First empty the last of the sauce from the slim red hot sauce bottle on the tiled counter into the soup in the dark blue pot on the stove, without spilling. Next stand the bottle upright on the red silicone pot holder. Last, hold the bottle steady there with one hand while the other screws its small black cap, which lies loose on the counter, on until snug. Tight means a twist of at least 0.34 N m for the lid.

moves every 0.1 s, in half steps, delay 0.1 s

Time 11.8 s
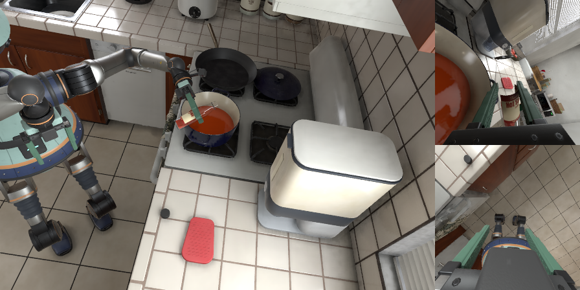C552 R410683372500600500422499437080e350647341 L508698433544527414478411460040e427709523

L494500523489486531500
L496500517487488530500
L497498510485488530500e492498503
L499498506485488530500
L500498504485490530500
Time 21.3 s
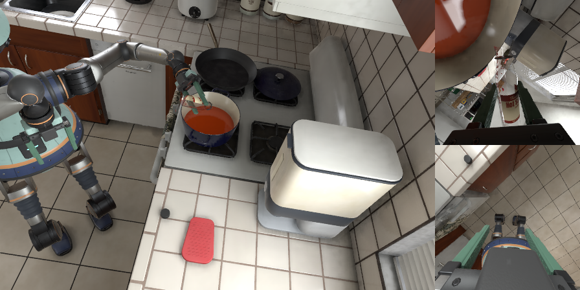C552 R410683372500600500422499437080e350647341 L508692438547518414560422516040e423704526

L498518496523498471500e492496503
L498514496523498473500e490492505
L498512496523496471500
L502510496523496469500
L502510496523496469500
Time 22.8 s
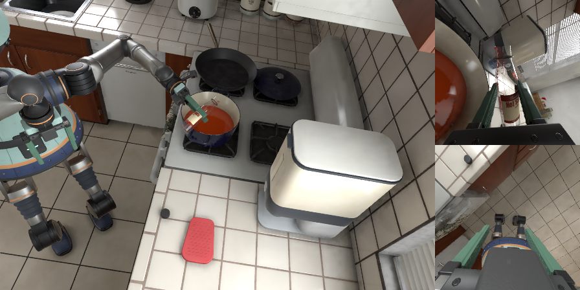C552 R409683372500600500422500437080e350647341 L514696430569513429480409464040e426700525

L552498416523498473500
L553504410528496477500
L551508410530496483500
L549510408535494488500
L547510409535490490500
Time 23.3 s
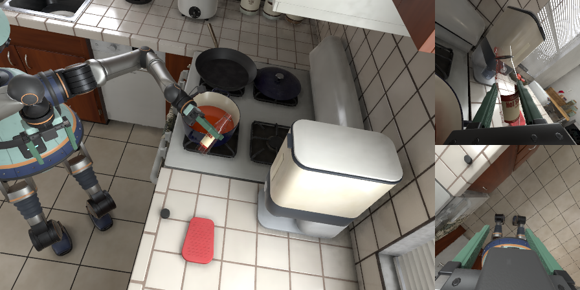C552 R410683372500600499422499437080e350647341 L528696405573514433460429442040e455694506

L543510411535488490500
L539512413535486492500
L533514416533486491500
L530514418533484489500
L526516421533482489500
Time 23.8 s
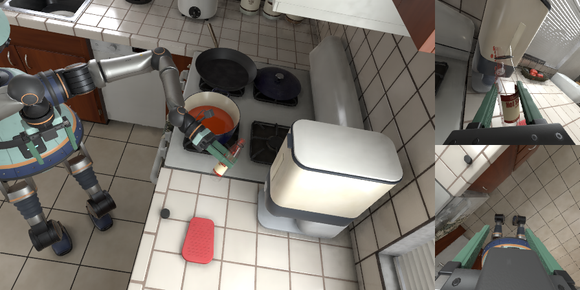C552 R410683372500600499422499437080e350647341 L538698383580525446462452421040e468679483

L522516423531482489500
L518518426529480485500
L514522426526478483500
L508526425524478481500
L502530427522478480500e470520362
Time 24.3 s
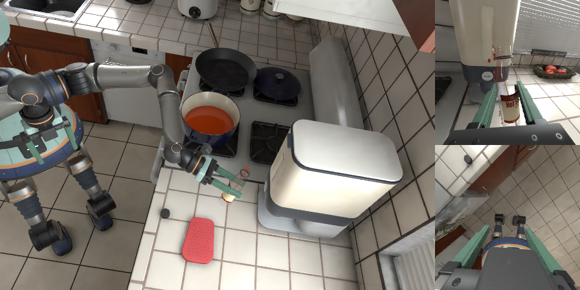C552 R410683372500600499422499437080e350647341 L544702362592525468473480406040e471673448

L497538430518478478500e455536362
L491546431513478474500e441564359
L486560447510484479500
L487568467507490485500
L495560488
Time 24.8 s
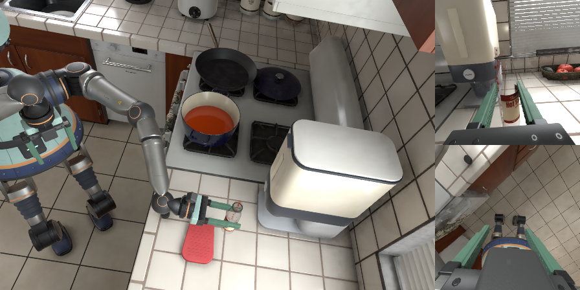C552 R410683372500600500422499437080e350647341 L542713343599508489489499401040e459685413

L496546498
L488526505
L475510507500498500500
L471500509
L471500507
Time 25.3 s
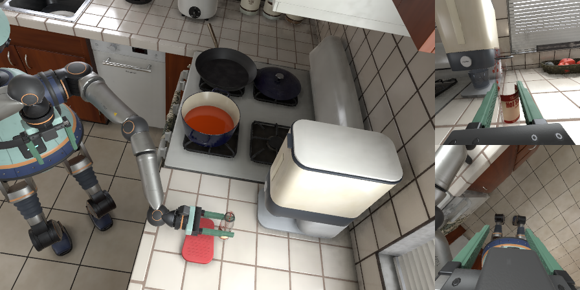C552 R410683372500600500422499437080e350647341 L539722343600505491491500400040e455692409

L471502507
L472502505
L474498505500498500500
L478496504
L490480501500502500500
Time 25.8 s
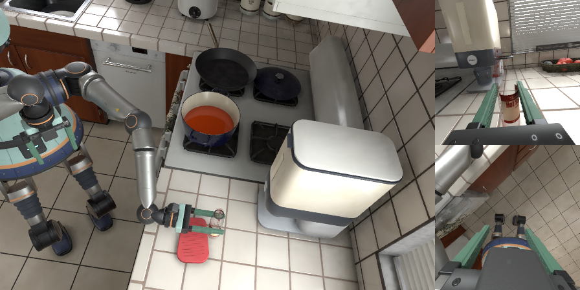C552 R410683372500600500422500437080e350647341 L531722344600505492492500400040e457689412

L500462502
L477458508500502502500
L443470514
L421488518
L418502521500498500500
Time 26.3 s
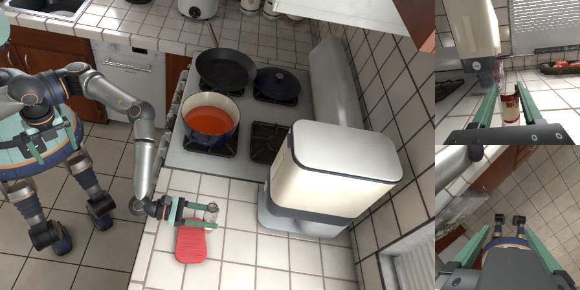C552 R410683372500600500422500437080e350647341 L524715346599506490490500400040e460681416

L428508522500496500500
L446506518e495492494
L469504511500498498500e495494494
hold
hold
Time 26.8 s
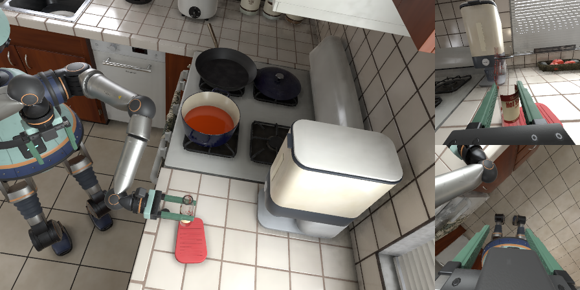C552 R410683372500600500422500437080e350647341 L508715351600505492492500400040e460678417

L500500498
hold
hold
hold
hold
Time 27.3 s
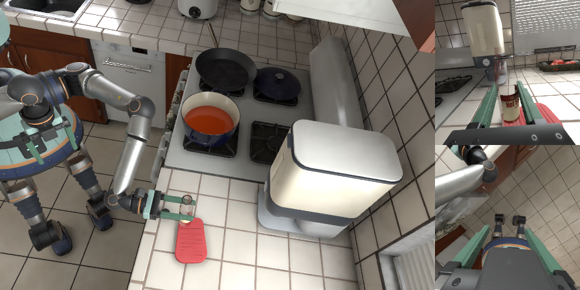C552 R410683372500600500422500437080e350647341 L508715351600505492492500400040e460678417

hold
L500512496
L501524492
L501524492
L501516494500500500528
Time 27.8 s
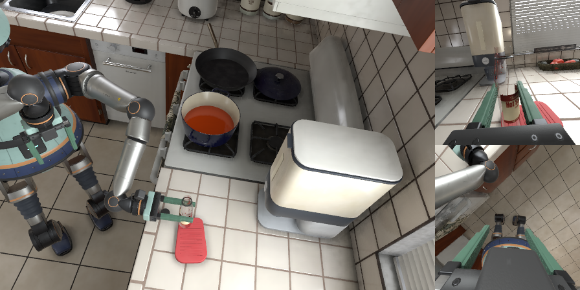C552 R410683372500600500422499437080e350647341 L508719350600505492492500400040e459680415

L502508498
L500504500
hold
hold
hold
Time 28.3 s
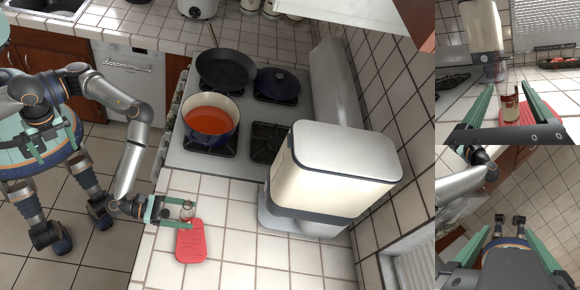C552 R410683372500600500422500437080e350647341 L508720349600505492492500400067e459681414

hold
hold
hold
hold
L460496502
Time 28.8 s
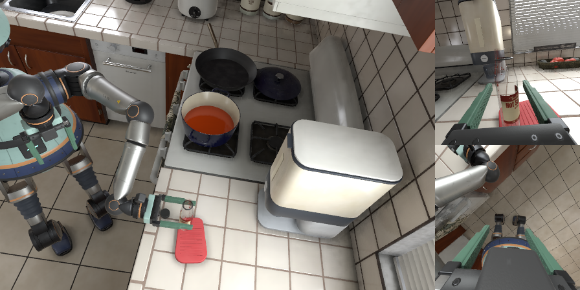C552 R410683372500600500422500437080e350647341 L508720349600505492492500400068e459681415

L422492504e484478484
L412492501499500508500e478466478
L420496500498500518500e482468486
L438504500499496526500e485468492
L458510504500494534500e492472499
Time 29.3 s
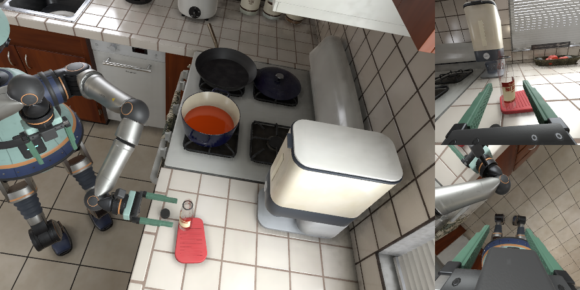C552 R410683372500600500422500437080e350647341 L491719350599511491491499400068e456676411

L466514506498492536500
L471516509498490538500
L473516511498490538500
L475514513498490536500
L475514513498490536500
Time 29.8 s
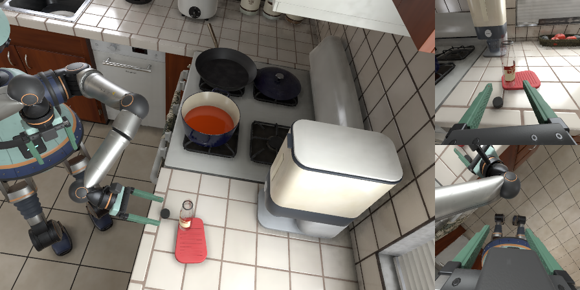C552 R410683372500600500422500437080e350647341 L481722352590543498499496400068e456672413

L475514515500488536500
L476516517500488536500e506484515
L478518518500490536500e506482515
L486522520501490530500e510496517
L496528521502490524500
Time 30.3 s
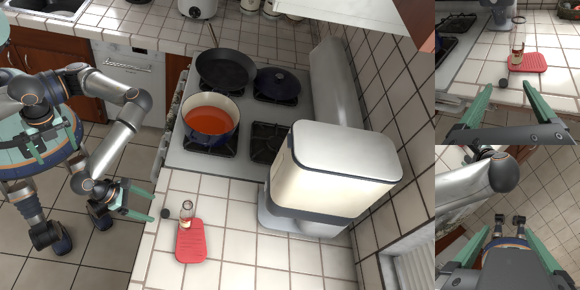C552 R410683372500600500422500437080e350647341 L475726356571571505510497401068e458670417

L501520514
L500508504500498504500
hold
hold
L516524502500500500490
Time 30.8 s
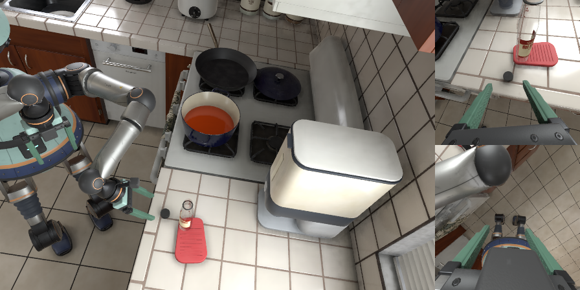C552 R410683372500600500422500437080e350647341 L474730359562578509515500401068e460671419

L532546503502500500485
L537552504
L533544505500500500491
L524532503
L518522502
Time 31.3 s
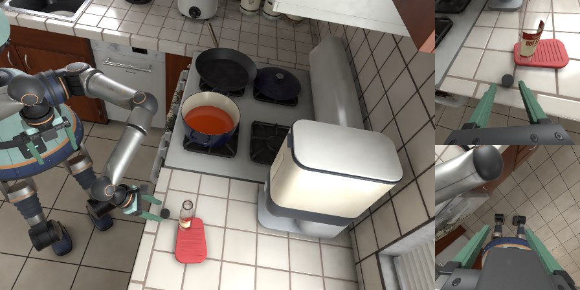C552 R410683372500600500422500437080e350647341 L481740359562578510516501401048e462677420

hold
hold
L500500500
L500500500500500500460
L500500500500500500460
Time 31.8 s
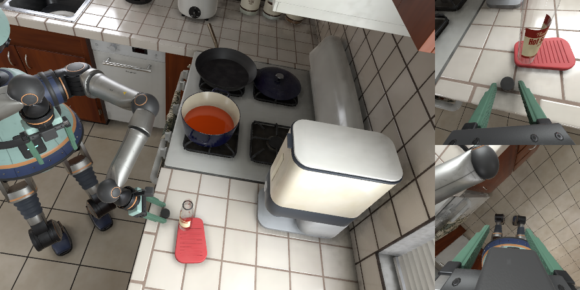C552 R410683372500600500422500437080e350647341 L483743360562578510515500401048e463678421

L500500500500500500460
L500500500500500500461
hold
hold
hold
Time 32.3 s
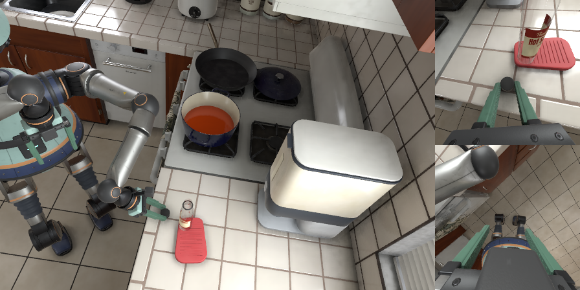C552 R410683372500600500422500437080e350647341 L483743360562578510515501401030e463678421

hold
R508508497510506499500e493504491 L502488500500498500500
R515516492522512496500e486508479 L506474497498496500500
R519520488529514493500e485518469 L508462495500496500500
R521522490531516493500e488532463 L506458497502496500500
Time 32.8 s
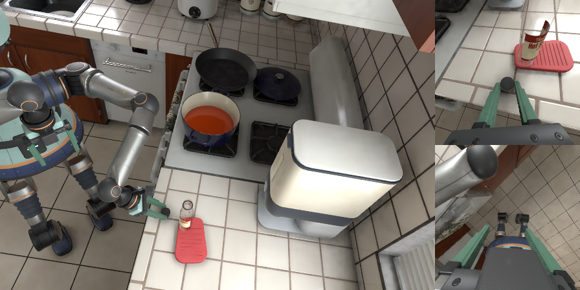C552 R411685371501600507419505441080e349648339 L484740360562578510517500401030e462677421

R525524489531518493500 L504450496502496500500
R525522489531516493500 L505448493500496500500
R525520489531516493500 L505446493502496500500
R527520489531518493500 L504448496502496500500
R527520489531518493500 L504448496502496500500
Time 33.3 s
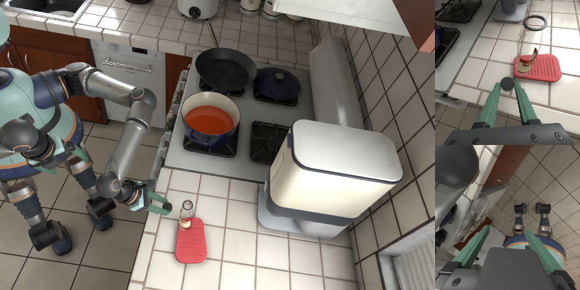C552 R418691368512592537412527461080e345660328 L485726358561578514521502402030e460670419

R529520489531518491500 L504446498502496500500
R531518489531518491500 L504446498502494500500
R531518489529518491500 L504448498
R533516491529518491500 L506448497500496500500
R535516490529520491500 L506446497e481466494
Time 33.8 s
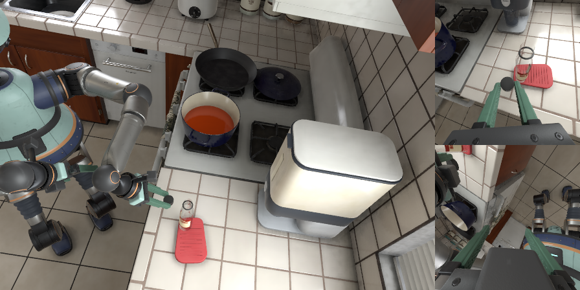C552 R425696366526578557410541484080e343670322 L486713357560578517524503403030e457666418

R539516490529520491500 L506448497502498500500e475460495
R541514490529520491500 L508446499502496500500
R543514489529522491500 L512448499500496500500
R545514489527522491500 L516450500
R545514491527522491500 L524454500500498498500
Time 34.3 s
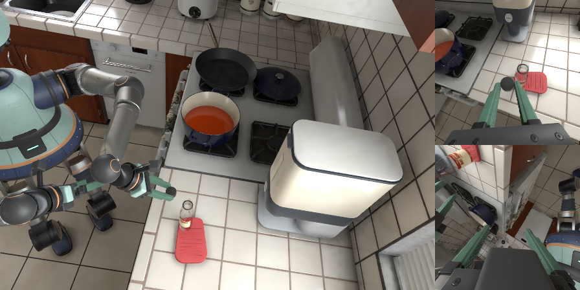C552 R437700363545556570415550516080e341686319 L489697357560578520527503404030e452657416

R545512491527522491500 L532460497498496498500
R545514489527524491500 L542470494
R547514491527524491500 L547480491498498498500
R547514491525526491500 L549490491498498496500
R547514491523526494500 L547498491
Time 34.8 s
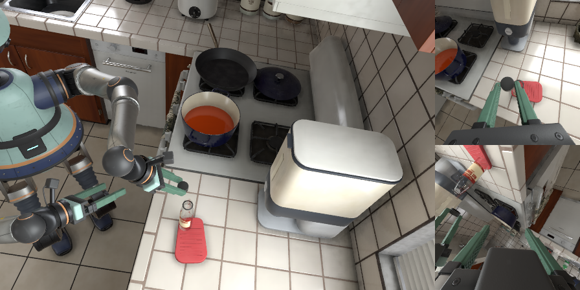C552 R448703360562535570424549543080e341695319 L498689356559578520530502405030e448657412

R545514491523526494500 L539508492498500498500
R545514491523528494500e503532508 L527518491498498498500
R545514491523528494500e503532510 L515522490
R543514491523528494500e505530512 L505522489
R543516491522530496500 L503520494500498500500
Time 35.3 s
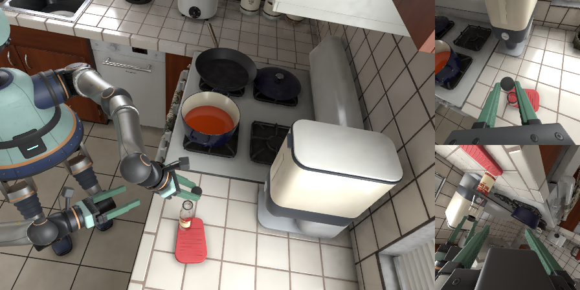C552 R461707358580517558441540570080e342705322 L507692353560577520531500405030e445662406

R541514492522530496500 L504516496498498502500
R541516490522530496500 L500510496
R539516490520530498500
R537516488520530498500 L500500500
R537516488520530498500
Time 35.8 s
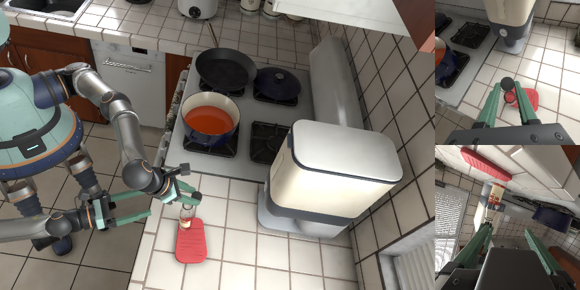C552 R472711355593504536464525590080e345710325 L507696352560578520532500405030e445664404

R537520486520532502500
R537516488520532502500
R537516486519532504500
R537516486515530507500
R537514488513528507500
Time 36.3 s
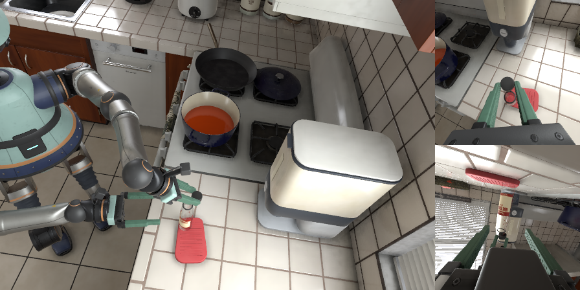C552 R482716352600500508492507599080e354706330 L507696352560578520532500405030e445664404

R534514494509522507500
R520508498505512506500
hold
R500500498
R500500500500500500500
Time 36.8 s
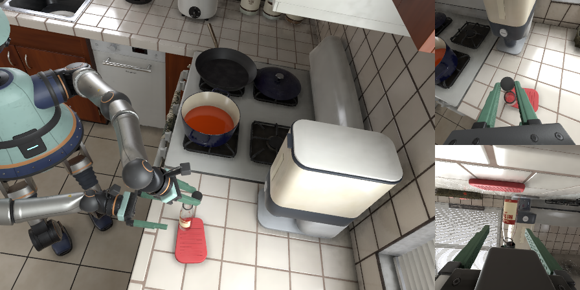C552 R489718350600505493507500600080e362701336 L507696352560578520532500405030e445664404

R504502502500500500494
R526506503
R549508505500502500494
R555506506500502498500
R549502503500502498494
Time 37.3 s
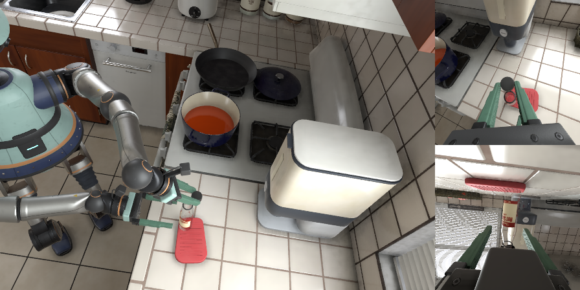C552 R495719351600505492508500600068e366703341 L507696352560578520532500405030e445664404

R536502496
R524506498500502502500
R512508497
hold
hold
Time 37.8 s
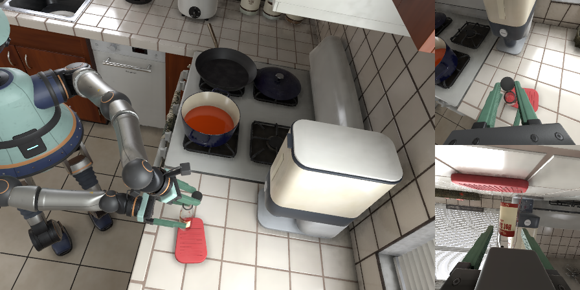C552 R503720351599505491509500600062e373706354 L507696352560578520532500405030e445664404

R500500500500500500460
R500500500500500500460
R500500500500500500460
hold
R500500500500500500460
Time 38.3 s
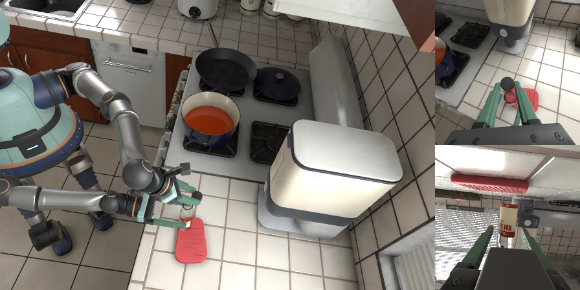C552 R503720351599505491509500600059e373706354 L507696352560578520532500405030e445664404

R500500500500500500460
R500500500500500500460
hold
hold
hold
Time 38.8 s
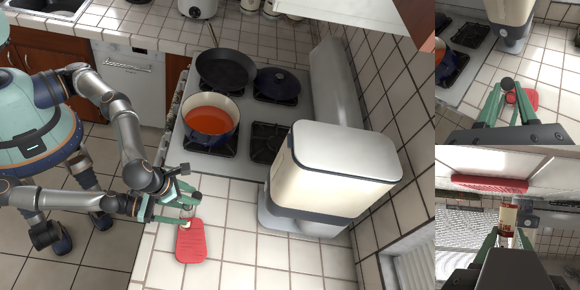C552 R503720351599505491509500600041e373706354 L507696352560578520532500405030e445664404

hold
hold
L498500498
L485504492
L470508483
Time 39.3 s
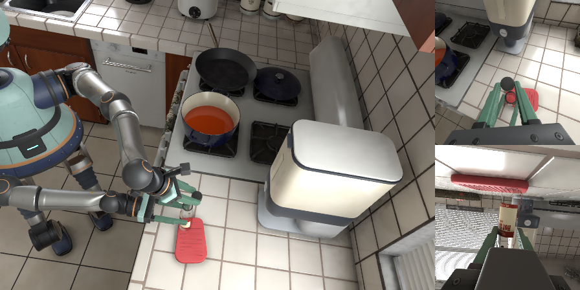C552 R503720351599505491509500600041e373706354 L507696352560578520532500405030e444664404

L470508483
L479506488
L489506495
L496506496
L500506500
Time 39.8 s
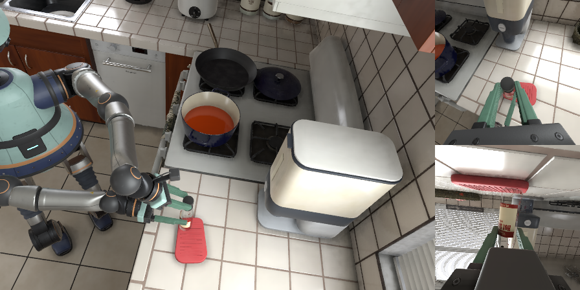C552 R503720351599505491509500600041e373706354 L501697349560578520532500405030e443664403

L500506500
L500506500
L502508500
hold
hold
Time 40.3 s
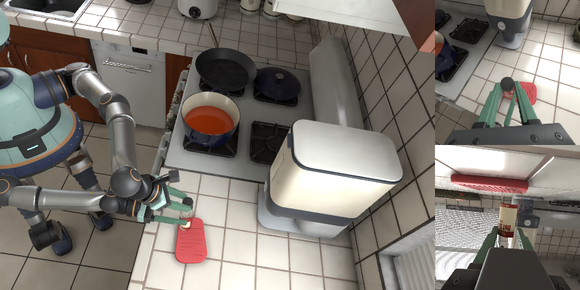C552 R503720351599505491509500600041e373706354 L501699348560578520532500405030e444665403

hold
hold
hold
hold
hold
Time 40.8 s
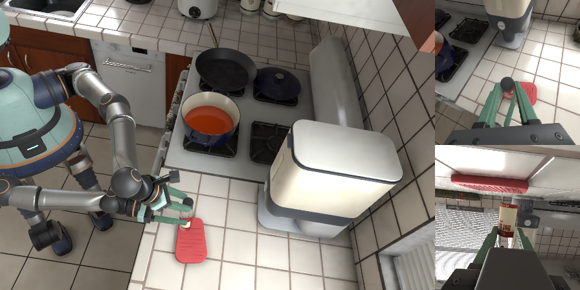C552 R503720351599505491509500600041e373706354 L501699349560578520532500405030e444665403

hold
hold
L500504500
L500508500
L500510500
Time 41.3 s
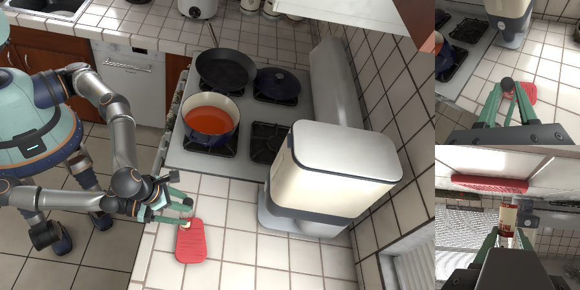C552 R503720351599505491509500600041e373706354 L501700349560578520532500405030e444665404

L500508500500502500500
L500506498500512500500
L502508500500526502500
L502508500500540502500
L502508500500548502500
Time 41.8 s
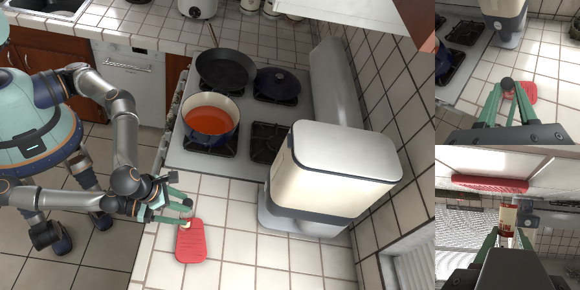C552 R503720351599505491509500600041e373706354 L501700349562577515523500403030e449663409

L502510498500550502500
L502510498500552502500
L500510498500552502500
L500510498500552502500
L500510496502554504500
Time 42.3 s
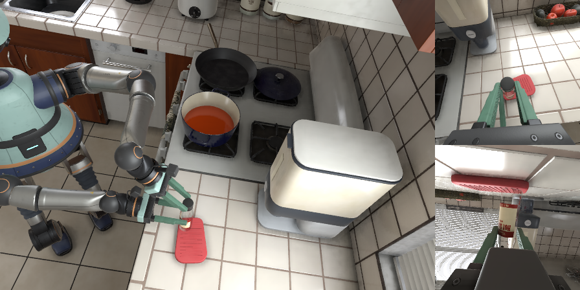C552 R503720351599505491509500600041e373706354 L501700349562577483474500403030e462660431

L502512496502554504500
L500512496500552502500
L500512498500552502500
L500512496502554502500
L500514496502554504500
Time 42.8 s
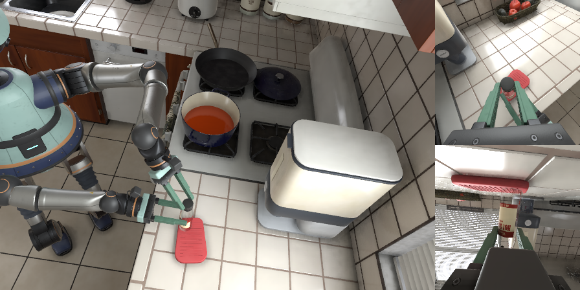C552 R503720350599505490510499600041e373706354 L501700349549577459436500423030e468664443

L498514496502554504500
L498514496502552502500
L498514496502552502500
L498514496502552502500
L497514494502554502500
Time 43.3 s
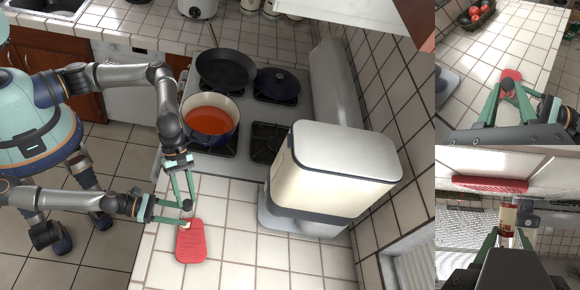C552 R503720350599505490510499600041e373706354 L501700349522577440406500466030e471671451

L495514494502554502500
L495514494502554502500
L495514494502552502500
L495514494502552502500
L495514494502552502500
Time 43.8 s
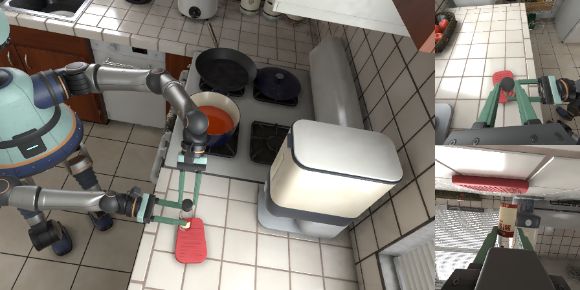C552 R503720350599505490510499599041e373706354 L502700349492577437401500513030e470674443

L495512494502546500500
L493512495502538500500
L493512495502524500500
L493512495502512500500
L496512496
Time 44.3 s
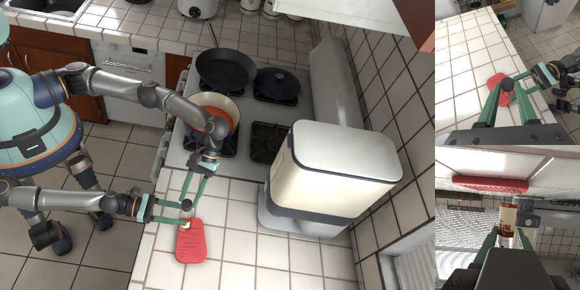C552 R503720350599505490510499599040e373706353 L502700349474577442409501542030e466673429

hold
hold
hold
hold
L500508500
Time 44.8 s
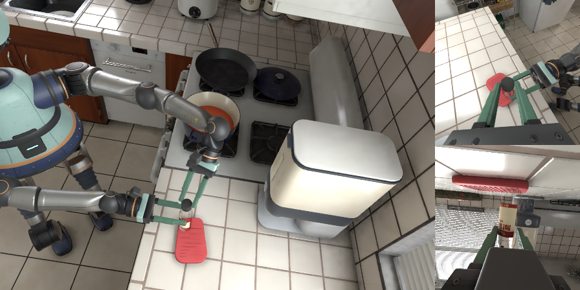C552 R503720350599505490510499599040e373706353 L501700349473577443410501543030e465673427

L502504504502500502514
L502502504
hold
hold
hold
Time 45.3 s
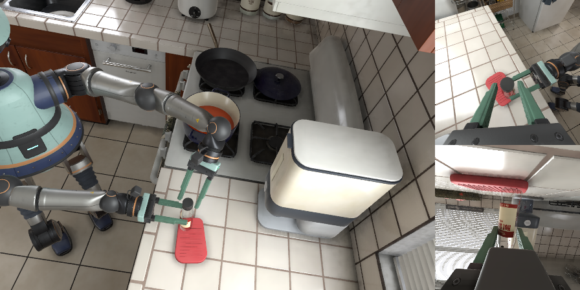C552 R503720351599505491509500600040e373706354 L502700350472578443410500543044e465672426

L502500500500488500500
L502502498500476500500
L500502502498472500500
L500500500498462500500e520504574
L500500500498446500500
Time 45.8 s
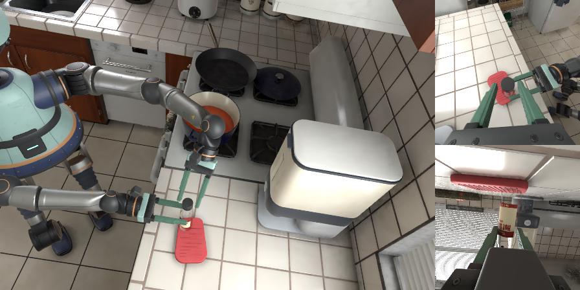C552 R503720351599505491509500600040e373706354 L502700349483577439404500527044e470674441

L498500500496436500500
L498502498494428499500
L498500498496424498500
L498498498496422498500e491464507
L500498498496420498500
